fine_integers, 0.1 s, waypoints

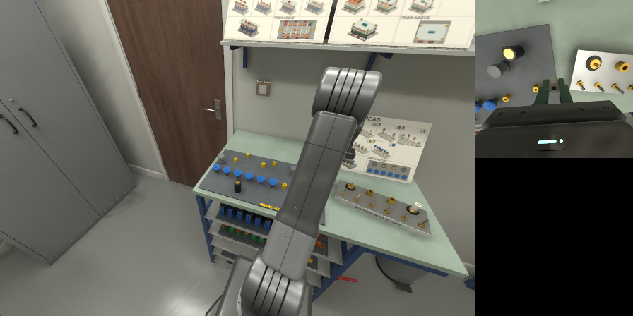R 609 -156 994, 0 0 -100, -4 -100 0, 19. Base. Camera -88 30 1533, 73 28 -63, 36 -93 0
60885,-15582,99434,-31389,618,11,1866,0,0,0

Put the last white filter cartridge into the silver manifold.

61408,-23044,98885,-31410,497,-11,1064,46,62,0
